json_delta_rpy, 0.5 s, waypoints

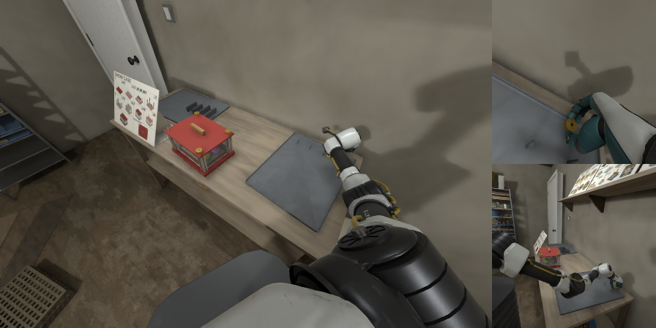R 399 -762 25, 4 -11 -99, 31 -94 11, 22, tips 15 30 124, 24 67 126, 6 67 124, -10 40 62, -21 39 56. Base. Camera 75 -41 638, 58 -30 -76, -45 -89 1

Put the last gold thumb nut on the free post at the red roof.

{"arm": {"position": {"x": 6.6, "y": 15.6, "z": -0.1}, "rotation": {"roll": 0.4, "pitch": 0.2, "yaw": 0.0}, "grip": 0.07, "thumb": {"thumb_x": 0.4, "thumb_y": 4.4, "thumb_z": -1.1}, "index": {"index_x": -0.7, "index_y": -6.3, "index_z": -1.3}, "middle": {"middle_x": 0.0, "middle_y": -1.2, "middle_z": -0.5}, "ring": {"ring_x": 0.1, "ring_y": 0.9, "ring_z": -4.6}, "little": {"little_x": -0.3, "little_y": 1.1, "little_z": -3.9}}}
